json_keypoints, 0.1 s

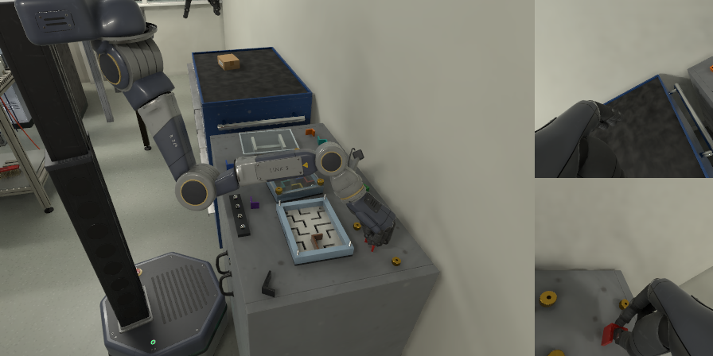R 494 -591 37, 5 -7 -100, 51 -86 9, 0, tips 15 39 124, 17 53 126, 7 44 67, -10 40 59, -21 40 53. L 398 310 383, 0 0 -100, -100 0 0, 96, tips 15 12 123, 21 -106 124, 4 -106 125, -13 -107 122, -28 -104 102. Base. Camera 17 -979 643, 36 72 -60, 90 -44 0
{"right": {"points": [487.9, -582.3, 156.5, 488.8, -582.3, 36.1, 499.0, -599.4, 37.8], "thumb": [14.8, 38.7, 123.8], "index": [17.4, 52.8, 125.6], "middle": [6.6, 43.6, 67.2], "ring": [-9.9, 39.9, 59.2], "little": [-21.2, 39.7, 53.4]}, "left": {"points": [398.5, 310.0, 502.9, 340.2, 310.0, 383.1, 456.2, 310.1, 382.8], "thumb": [15.0, 12.0, 123.1], "index": [21.1, -105.7, 124.2], "middle": [4.0, -106.2, 125.3], "ring": [-12.5, -106.9, 121.5], "little": [-28.2, -104.4, 102.2]}, "base": [0.0, 0.0, 0.000]}

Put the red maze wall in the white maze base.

{"right": {"points": [486.8, -580.3, 175.8, 487.4, -580.0, 55.4, 498.0, -597.4, 57.1], "thumb": [17.1, 55.2, 117.4], "index": [19.5, 35.9, 118.5], "middle": [6.6, 43.6, 65.0], "ring": [-9.9, 40.9, 56.9], "little": [-21.1, 40.5, 52.0]}, "left": {"points": [398.4, 310.0, 502.9, 340.2, 310.1, 383.0, 456.2, 310.1, 382.8]}, "base": [-0.1, 0.1, 0.000]}
